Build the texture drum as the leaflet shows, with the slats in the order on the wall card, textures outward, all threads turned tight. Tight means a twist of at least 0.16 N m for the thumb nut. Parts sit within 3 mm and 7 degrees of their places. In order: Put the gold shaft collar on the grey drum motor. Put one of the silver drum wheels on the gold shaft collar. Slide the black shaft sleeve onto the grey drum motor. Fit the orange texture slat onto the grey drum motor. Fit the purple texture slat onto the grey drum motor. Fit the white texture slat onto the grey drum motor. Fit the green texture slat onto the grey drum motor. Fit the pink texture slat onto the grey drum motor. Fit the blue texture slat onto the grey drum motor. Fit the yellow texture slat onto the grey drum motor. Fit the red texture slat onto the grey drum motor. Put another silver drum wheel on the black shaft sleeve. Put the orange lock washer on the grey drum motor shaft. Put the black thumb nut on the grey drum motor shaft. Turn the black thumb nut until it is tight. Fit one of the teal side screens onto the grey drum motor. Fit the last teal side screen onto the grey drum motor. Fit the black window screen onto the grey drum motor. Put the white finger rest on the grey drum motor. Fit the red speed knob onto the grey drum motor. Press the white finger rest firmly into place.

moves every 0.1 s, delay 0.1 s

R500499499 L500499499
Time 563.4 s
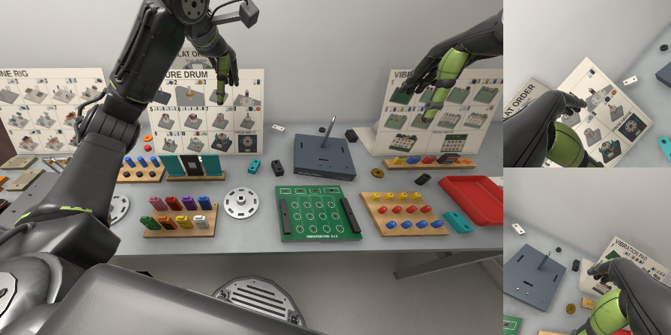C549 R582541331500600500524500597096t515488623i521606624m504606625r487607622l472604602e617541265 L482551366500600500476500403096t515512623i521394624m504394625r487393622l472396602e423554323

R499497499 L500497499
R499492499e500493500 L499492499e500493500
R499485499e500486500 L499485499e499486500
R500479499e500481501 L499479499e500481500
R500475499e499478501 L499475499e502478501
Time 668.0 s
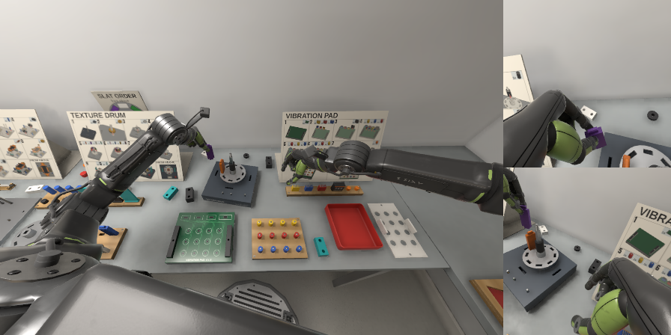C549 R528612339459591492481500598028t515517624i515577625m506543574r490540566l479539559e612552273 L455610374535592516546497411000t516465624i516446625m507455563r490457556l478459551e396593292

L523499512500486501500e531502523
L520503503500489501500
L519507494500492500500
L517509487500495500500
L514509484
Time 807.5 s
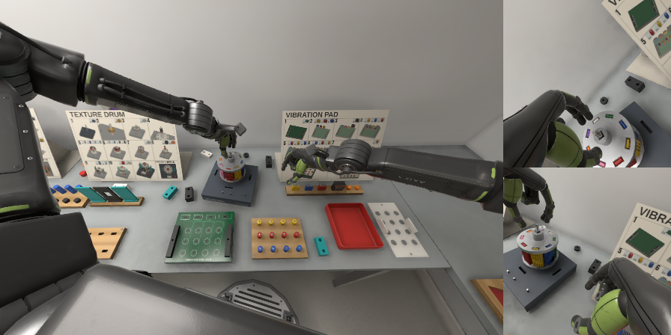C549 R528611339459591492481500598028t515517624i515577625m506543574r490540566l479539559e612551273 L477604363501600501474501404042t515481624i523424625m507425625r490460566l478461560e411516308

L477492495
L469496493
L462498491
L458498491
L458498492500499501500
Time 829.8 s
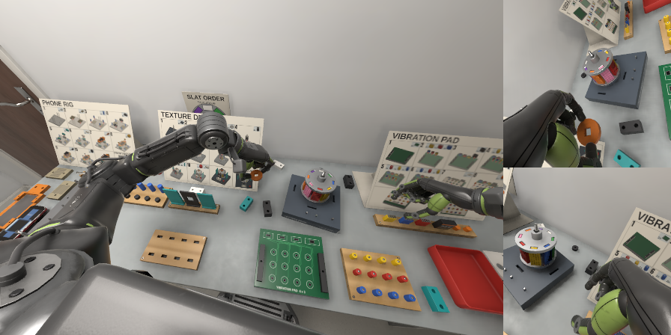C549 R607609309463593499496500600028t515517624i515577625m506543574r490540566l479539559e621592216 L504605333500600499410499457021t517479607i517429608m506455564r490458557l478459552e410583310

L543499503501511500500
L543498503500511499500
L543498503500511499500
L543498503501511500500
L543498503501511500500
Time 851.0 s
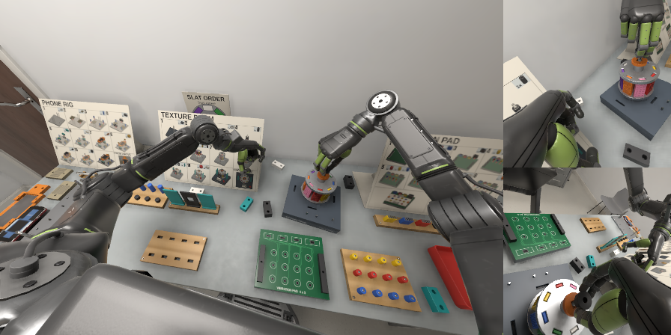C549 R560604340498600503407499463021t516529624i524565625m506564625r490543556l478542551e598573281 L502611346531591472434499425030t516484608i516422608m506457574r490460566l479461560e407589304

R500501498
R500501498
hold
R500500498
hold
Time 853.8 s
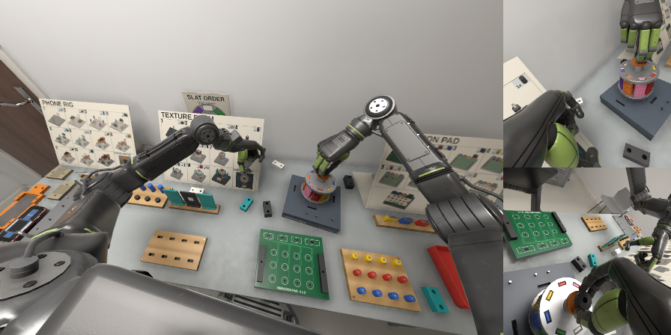C549 R560607340498600503407499463021t515528624i524564625m507563625r490543556l478542551e598575281 L502611346531591472434499425030t516484608i516422608m506457574r490460566l479461560e407589305

R500501499500506501500
R500501499500510500500
R499501499500513500500
R499501499500515500500
R500501499500515500500
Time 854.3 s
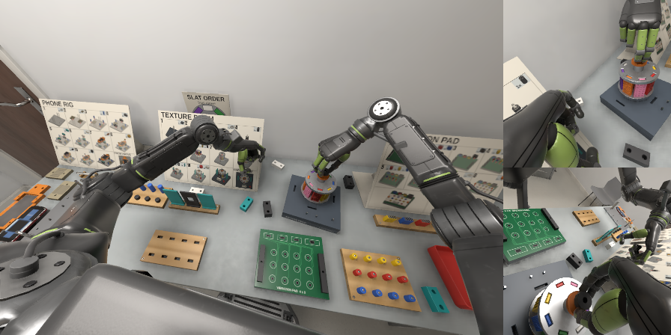C549 R560607341498600503403499477021t516528624i523565625m507563625r490543556l478542551e601576278 L502611346531591472434499425030t516484608i516422608m506457574r490460566l479461560e407589305

R500501499500516500500
R500501499500516500500
R500501499501516500500
R499501499501516500500
R499501499500516500500
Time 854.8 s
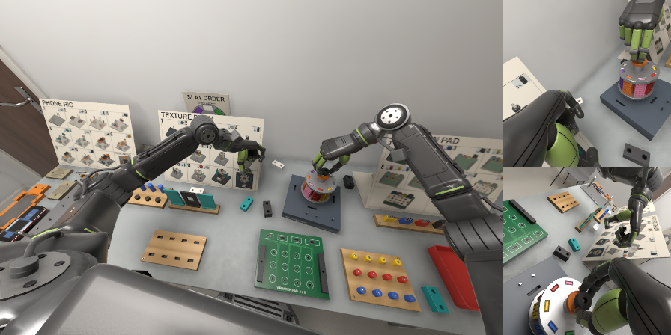C549 R560607341499600504400499505021t516528624i523565625m507563625r490543556l478542551e606579273 L502611346531591472434499425030t516484608i516422608m506457574r490460566l479461560e407589305

R499501499500516500500e509501490
R500501499500515500500
R500500499500514500500
R500501499500511500500
R500501499500508500500
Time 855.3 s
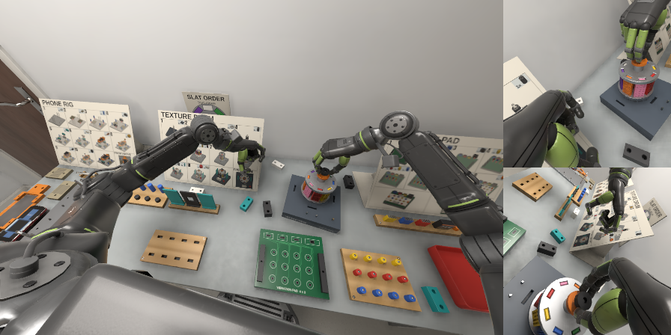C549 R560607341500600504406499533021t516528624i523565625m507563625r490543556l478542551e610580267 L502610346531591472434499425030t516484608i516422608m506457574r490460566l479461560e407589305

hold
hold
hold
R499501499500503500500
R499501499500507500500
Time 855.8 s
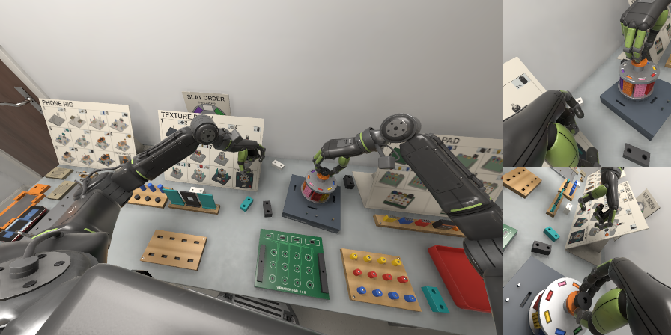C549 R560607341501600504408499539021t516528624i523565625m507563625r490543556l478542551e611580266 L502610346531591472434499425030t516484608i516422608m506457574r490460566l479461560e407589305

R500501499500511500500
R500501499500513500500
R500501499500515500500
R500501500500516500500
R499500500501516500500
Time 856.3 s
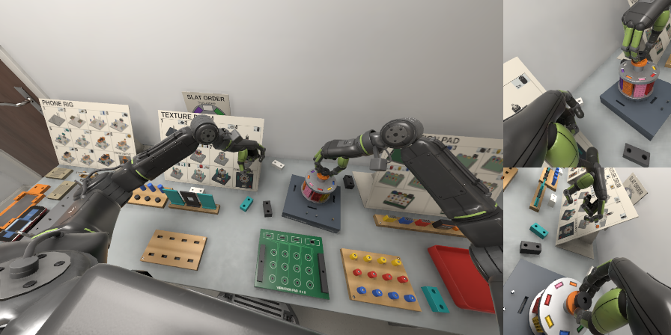C549 R560607341501600504418499557021t516528624i523565625m507563625r490543556l478542551e613581263 L502610346531591472434499425030t516484608i516422608m506457574r490460566l479461560e407589305

R499500500501517500500 L500499499
R500500499500517500500
R500500499500516500500
R499500499500516500500
R500500499500516500500
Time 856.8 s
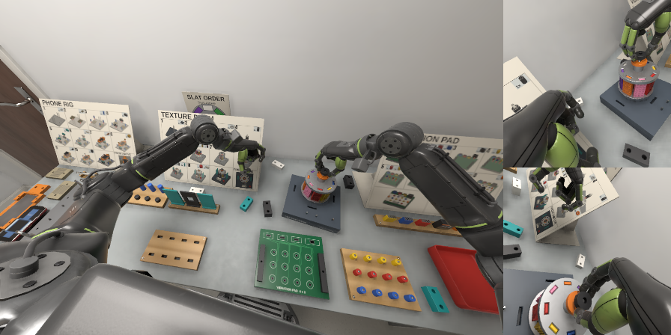C549 R560607341502600503439499579021t516528624i523565625m507563625r490543556l478542551e614582261 L502610346531591472434499425030t516484608i516422608m506457574r490460566l479461560e407589305

R500500499500516500500
R500500499500516500500
R499500499500516500500
R500500499500516500500
R500500499500515500500
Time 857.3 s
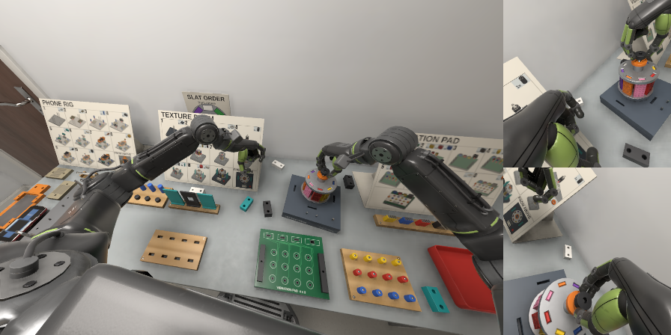C549 R560607341503600502466499594021t516528624i523565625m507563625r490543556l478542551e613583261 L502610346531591472434499425030t516484608i516422608m506457574r490460566l479461560e407589305

R499500499500514499500
R500500499500511499500
R500500499500507500500
hold
R500500499500501500500
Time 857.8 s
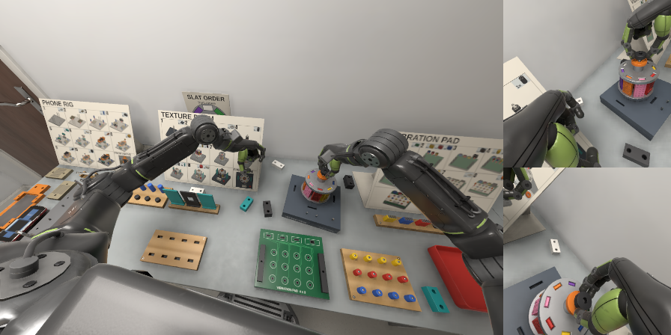C549 R561607340504600502487499599021t516528624i523565625m507563625r490543556l478542551e612585263 L502610346531591472434499425030t516484608i516422608m506457574r490460566l479461560e407589305

hold
hold
R500500499500503500500
R500500499500507500500
R500500499500511499500
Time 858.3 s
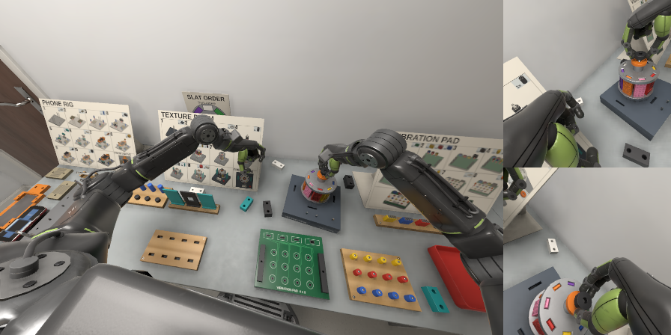C549 R560607340503600502492499600021t516528624i523565625m507563625r490543556l478542551e611585263 L502610346531591472434499425030t516484608i516422608m506457574r490460566l479461560e407589305

R499500499500515499500
R499500499500517500500
R500500499500517500500e492501509
R500500499500517500500e492500510
R500501499500517500500
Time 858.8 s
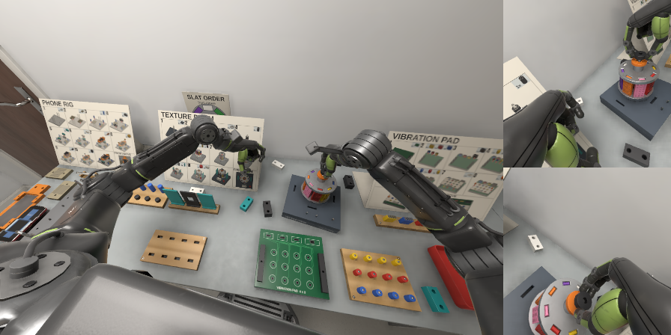C549 R560607340504600501521499598021t516528624i523565625m507563625r490543556l478542551e607586267 L502610346531591472434499425030t516484608i516422608m506457574r490460566l479461560e407589305

R500501499500517500500
R500500499500517500500
R500501499499517500500
R500501498499517499500
R500501498500517499500
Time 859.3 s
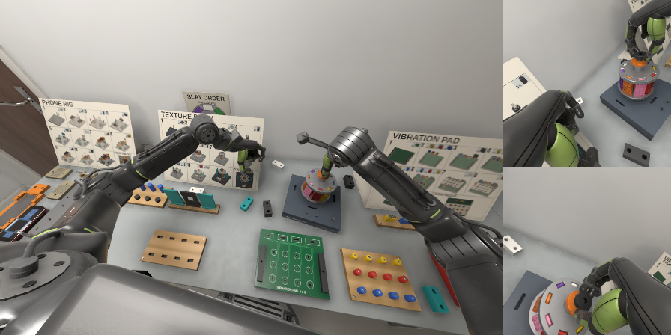C549 R561607340504600499551499586021t516528624i523565625m507563625r490543556l478542551e602587272 L502610346531591472434499425030t516484608i516422608m506457574r490460566l479461560e407589305

R500501498500517500500e489498510
R500500498499517500500e497483512
R500500498499516500500e505467514
R500501498500516500500e506462514
R500500498500516500500e502466512
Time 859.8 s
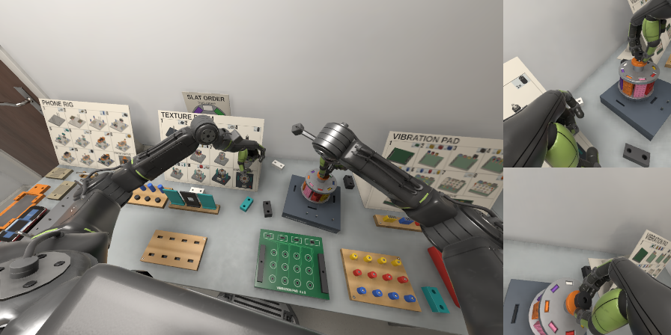C549 R560607340504600498575498566021t516528624i523565625m507563625r490543556l478542551e599580278 L502610346531591472434499425030t516484608i516422608m506457574r490460566l479461560e407589305

R500500497499512500500e499476509
R501500498499508500500e499485506
Re499493503
R501500498500501501500
Rt500518495i499491498
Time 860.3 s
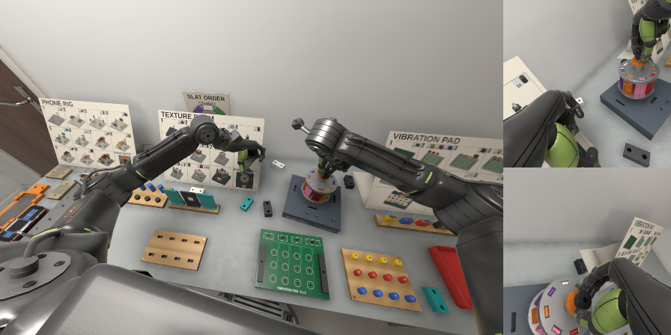C549 R561607340504600497585498553021t516529624i523565625m507563625r490543556l478542551e599568283 L502610346532591472434499425030t516484608i516422608m506457574r490460566l479461560e407589304

R500500498500500500500
hold
hold
R500500498500503500500e499495502
R500500498500506500500e498488505
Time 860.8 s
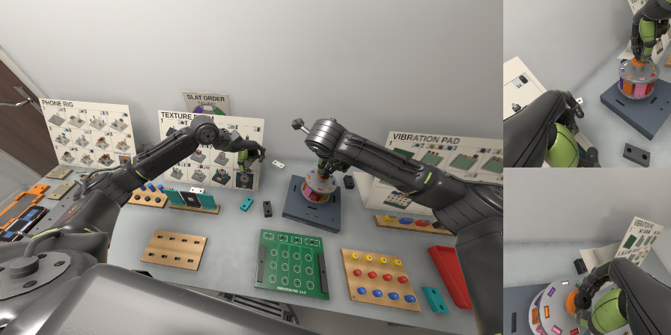C549 R561607340503600498586498551021t516529624i524565625m507563625r490543556l478542551e599568283 L502611346531591472434499425030t516484608i516422608m506457574r490460566l479461560e407589304

R500500498499510500500e496483507
R501500498499514501500e493481508
R501500498500516501500e492481508
R501500498500516500500e491482508
R501500498500516500500e489484508 Le499499500
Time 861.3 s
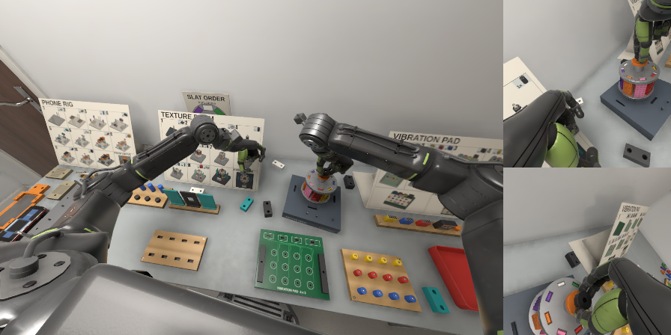C549 R561607340502600497596499530021t516528624i524565625m507563625r490543556l478542551e596559286 L502610346531591472434499425030t516484608i516422608m506457574r490460566l479461560e407588304

R501500498500516500500e488486508
R501500498499517500500e489487507
R501500498499517500500e488490507
R501500498500516500500e488491506 Le501498501
R501500498500516500500e488491506
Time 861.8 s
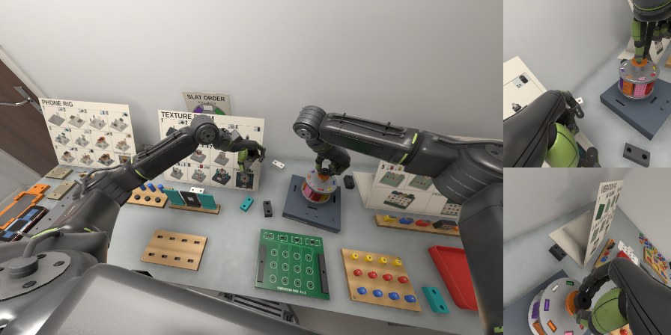C549 R561607340502600496600498499021t516528624i524565625m507563625r490543556l478542551e591552290 L502611346532591472434499425030t516484608i516422608m506457574r490460566l479461560e407589304

R501500498500517501500e489493505
R500500498500517501500e489494505
R500500497500516500500e489495505
R501500497499516500500e488495505
R500500498499516501500e489497504
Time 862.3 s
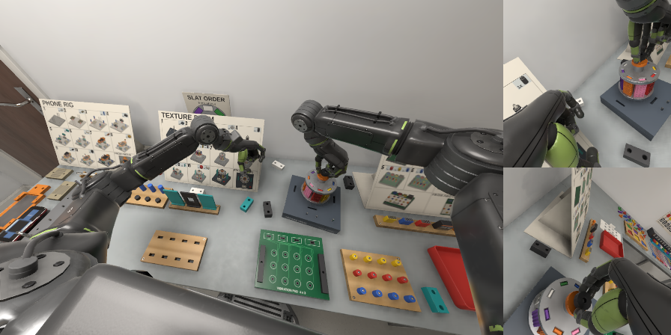C549 R560608339501600496595498468021t516528624i524564625m507563625r490543556l478542551e585547292 L502611346531591472434499425030t516484608i516422608m506457574r490460566l479461560e407588304

R500500498500516501500e490498504
R500500497500516500500e490498504
R500500497500514500500e492499503
R500500498500511501500e494500502
R501500497500508501500e495501503
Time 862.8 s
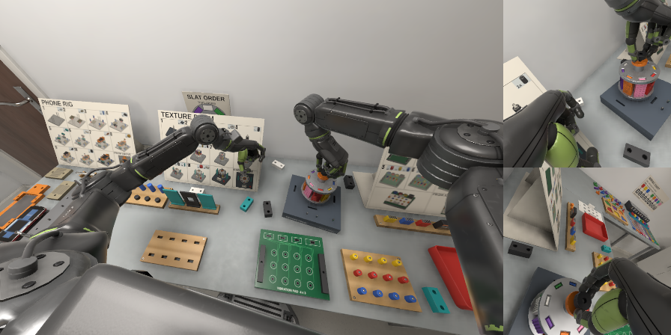C549 R560607339499600496581498442021t516528624i524564625m507563625r490543556l478542551e580545294 L502610346532591472434499425030t516484608i516422608m506457574r490460566l479461560e407588304

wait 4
Rt501515496i499495498m499494497
Rt500505499i500498499m500498499
R500500498t500499500i500501500m500501500
Rt500497500i500503500m500503500
Rt500496500i500505500m500505500
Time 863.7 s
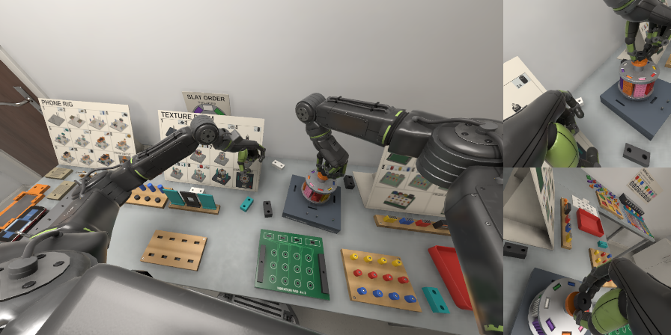C549 R561607339499600496578499438023t515526625i524565625m507563625r490543556l478542551e580544294 L502610346532591472434499425030t516484608i516422608m506457574r490460566l479461560e407588304

Rt500488499i500513500m500514500r500500503l500498504
R500499499500500500500t500490500m500512501r500499504l500499503
Rt500495500i500507500r500498507l501498506
Rr500500504l500500503
Rr500501504l500500503
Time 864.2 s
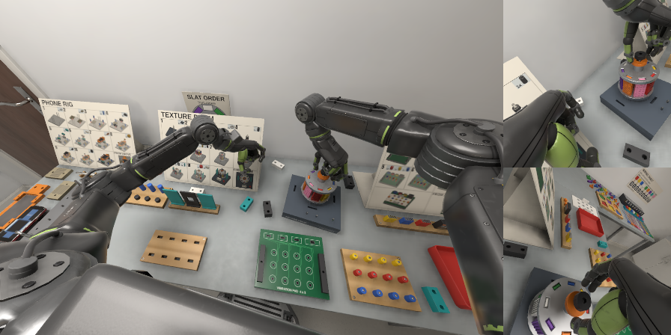C549 R560607339499600496578499438048t515514624i524578625m507577625r490541560l478540555e579545294 L502610346532591472434499425030t516484608i516422608m506457574r490460566l479461560e407588305

R501499498500499500500t500501500r500500502l500500502
R501498499500493500500e499495500
R501497500500486500500r500499501e500490499
R500497500500479500500r500499501l501500501
R500498499500474500500
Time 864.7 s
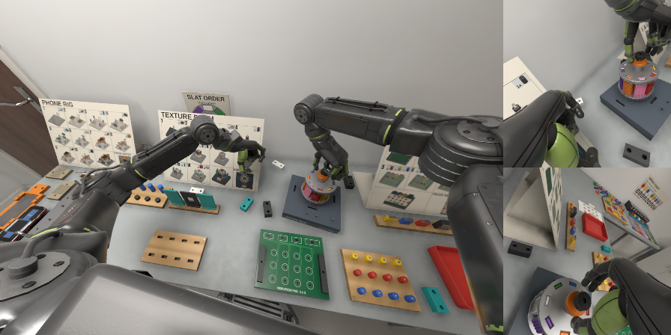C549 R560607340499600496585498447047t515516624i524578625m507577625r490541564l478540558e580542294 L502611346532591472434499425030t516484608i516422608m506457574r490460566l479461560e407588304

R501499498500469500500r500499501l500499501
R501499498500466500500r500500501l500499501
R501499498500465501500e515488491
R500499498500465501500e517487489
R501499498500465500500e519490488
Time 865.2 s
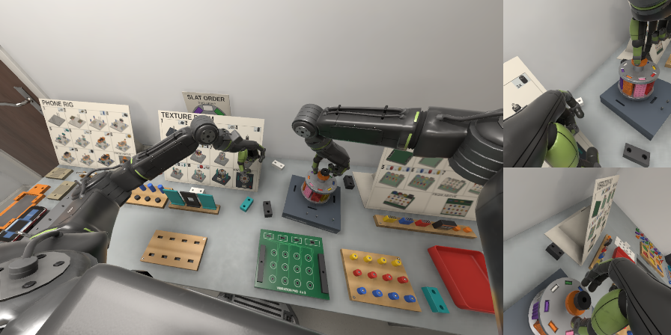C549 R560607340501600496600499503047t515516624i524578625m507577625r490540566l479539560e587537290 L502611346532591472434499425030t516484608i516422608m506457574r490460566l479461560e407588305

R501499499501465500500e520492486
R501500499501465500500
R500499499500465500500
R501498499500465500500
R501499499500465500500e525498480
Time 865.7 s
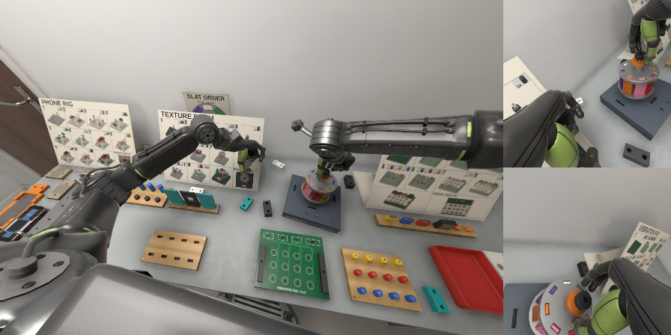C549 R560607340504600498576498565047t515516624i524578625m507577625r490540566l479539560e598532282 L502610346532591472434500425030t516484608i516422608m506457574r490460566l479461560e407588305

R501499499500465501500e524498478
R500499499500465501500e523500478
R500500498500465500500e522503478
R500498499501465500500e519503479
R500499499500465501500e516503480
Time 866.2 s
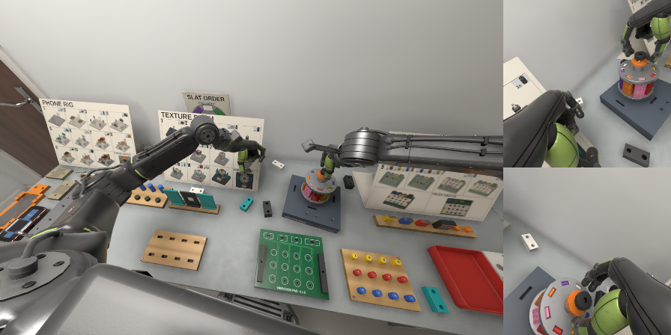C549 R560607340505600500519499598047t515516624i524578625m507577625r490540566l479539560e611532271 L502610346532591472434499425030t516484608i516422608m506457574r490460566l479461560e407588305

R500499499500465501500e512501484
R500499499500467500500
R501498499500469500500
R500499500500470500500
R500499500500471500500e506520498
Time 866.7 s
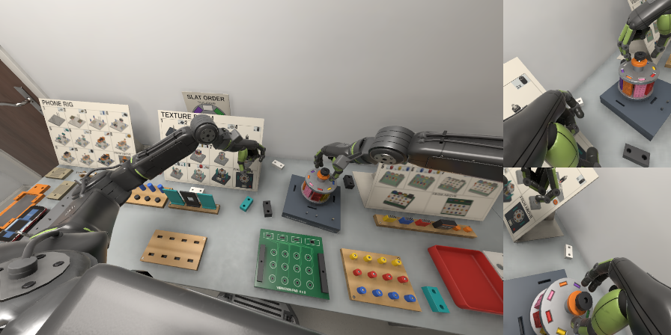C549 R560607340504600502457499590047t515516624i524578625m507577625r490540566l479539560e617532263 L502610346531591472434499425030t516484608i516422608m506457574r490460566l479461560e407588305

R500499500500471500500e507532500
R501500499500468500500
R500499498500465501500
R499499498500464501500
R498499499501464500500
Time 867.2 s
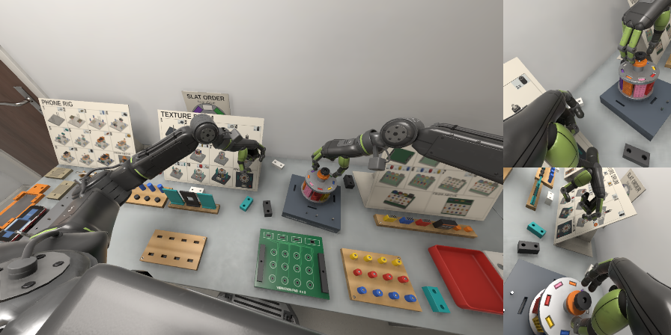C549 R560606340501600503414499552047t515516624i524578625m507577625r490540566l479539560e618545264 L502610346531591472434499425030t516484608i516422608m506457574r490460566l479461560e406588305

R498499499501464500500e483510523 L499499499
R499499499500465500500
R500499499500467500500
R500500498500471500500
R500499499500477500500
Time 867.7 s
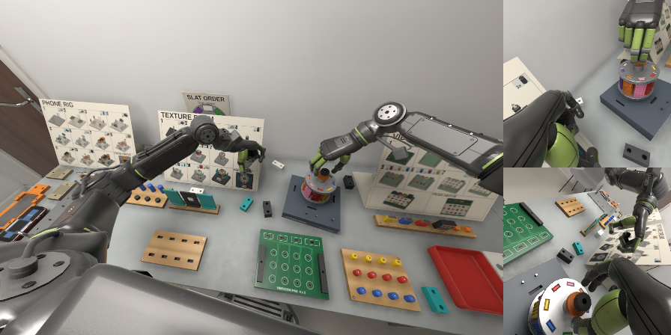C549 R560607340498600504401498488047t515516624i524578625m507577625r490540566l479539560e610552275 L502611346531591472434499425030t516484608i516422608m506457574r490460566l479461560e407588305

R500498499500484499500
R500499498500492499500
hold
hold
hold
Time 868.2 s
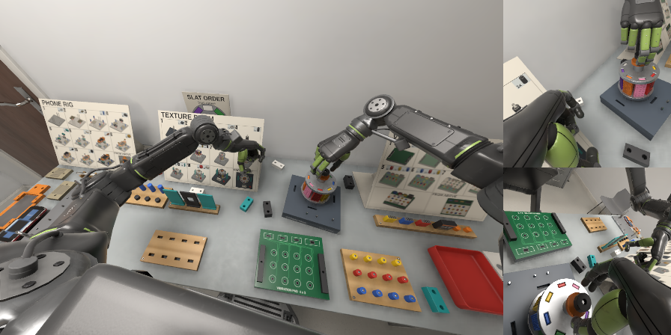C549 R560607340497600503407498463047t515516624i524578625m507577625r490540566l479539560e604553280 L502610346531591472434499425030t516484608i516422608m506457574r490460566l479461560e407588305

hold
hold
R501499500
hold
R500499499
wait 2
Rt500505500i500495500m500495500
hold
